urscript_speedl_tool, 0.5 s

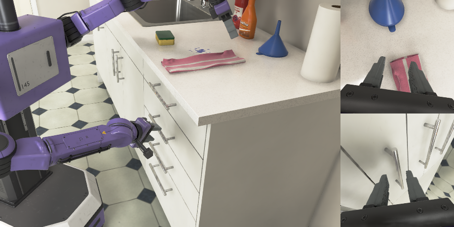R -41 668 912, 47 51 72, -53 82 -23, 38. L 241 358 1129, 49 87 -2, -5 0 -100, 50. Camera 1360, 2 54 84, 100 -3 0

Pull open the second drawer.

speedl(in_tool([-0.001, 0.000, 0.029, 0.00, 0.00, 0.00]), a=5) # right
rq_move(152) # right
speedl(in_tool([0.000, 0.000, 0.000, 0.00, 0.00, 0.00]), a=5) # left
rq_move(119) # left
